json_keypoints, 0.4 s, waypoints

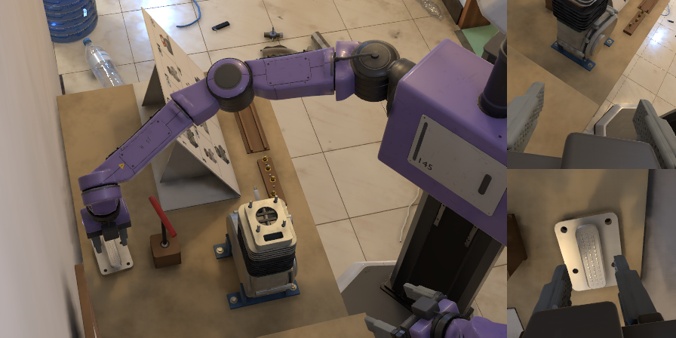R 572 -527 64, 0 0 -100, 89 -46 0, 46. L 395 63 283, -10 -80 -59, -99 13 0, 94. Base. Camera 1100 268 1592, -47 -37 -80, -66 75 5
{"right": {"points": [572.5, -526.9, 184.0, 542.7, -511.7, 64.1, 601.3, -542.4, 63.9]}, "left": {"points": [407.1, 159.4, 353.4, 338.2, 70.7, 282.4, 451.3, 56.0, 282.6]}, "base": [0.0, 0.0, 0.000]}

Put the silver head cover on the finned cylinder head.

{"right": {"points": [573.3, -527.0, 145.9, 543.7, -512.0, 25.9, 602.4, -542.7, 25.9]}, "left": {"points": [407.1, 159.5, 353.3, 338.1, 70.8, 282.4, 451.2, 56.0, 282.6]}}
